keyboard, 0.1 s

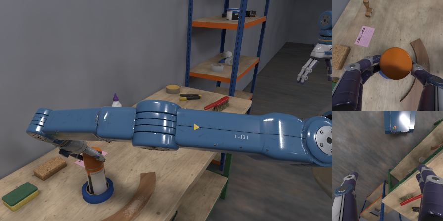R 638 317 971, 0 100 0, -97 0 -23, 126, tips 0 -75 146, 12 74 147, -12 74 147. L -264 494 662, 19 82 54, 94 0 -33, 57, tips 0 54 145, 12 -21 147, -12 -20 146. Camera 1558, 0 44 90, 100 -1 0

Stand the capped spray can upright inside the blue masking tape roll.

L> f1 x15
